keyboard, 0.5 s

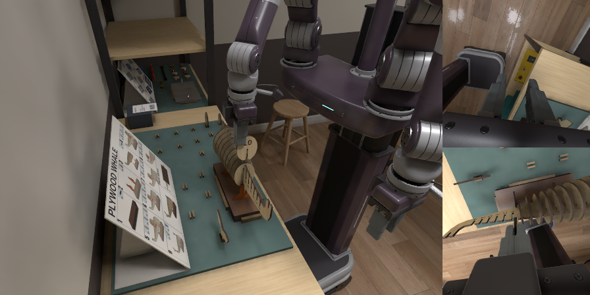R 47 430 620, -1 100 1, -25 -1 97, 4. L 331 479 364, -1 100 0, -90 -1 -44, 32. Base. Camera 708, -1 59 80, 100 1 0

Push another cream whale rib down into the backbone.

R> d2 f9 s7 q1 x4
